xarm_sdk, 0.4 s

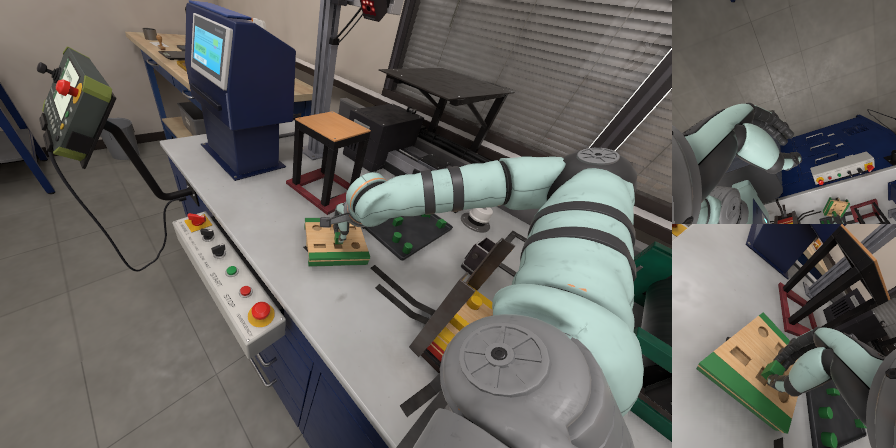R 456 -425 70, -1 0 -100, 83 -55 0, 14, tips 13 25 104, 19 52 105, 6 52 105. L 400 480 420, 43 -81 -41, 20 -36 91, 21, tips 13 -23 104, 21 -56 105, 6 -56 105. Base. Head -43 32. Camera 171 -61 498, 49 -58 -65, -67 -73 15
right.set_servo_cartesian([456.4, -424.6, 70.5, -179.9, 0.3, 56.4])
right.set_gripper_position(152)
right.move_thumb(13.0, 24.9, 104.1)
right.move_index(19.4, 52.1, 104.8)
right.move_middle(5.6, 51.9, 104.8)
left.set_servo_cartesian([400.2, 480.4, 419.9, 114.0, 0.5, 28.0])
left.set_gripper_position(219)
left.move_thumb(12.6, -22.7, 104.2)
left.move_index(20.5, -56.1, 105.0)
left.move_middle(5.9, -56.0, 105.3)
base.move(0.0, 0.0, 0.0)
head.move(-43.3, 32.1)

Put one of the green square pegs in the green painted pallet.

right.set_servo_cartesian([456.2, -424.4, 68.8, -179.9, -0.2, 56.7])
right.set_gripper_position(0)
right.move_thumb(13.7, 36.2, 100.3)
right.move_index(18.7, 46.6, 103.2)
right.move_middle(5.1, 46.4, 102.5)
left.set_servo_cartesian([399.9, 480.1, 420.2, 113.9, 0.5, 27.9])
left.set_gripper_position(218)
left.move_thumb(12.7, -23.1, 104.3)
left.move_index(20.5, -56.0, 105.0)
left.move_middle(5.9, -55.9, 105.2)
base.move(0.0, -0.1, 0.0)
head.move(-43.2, 32.1)
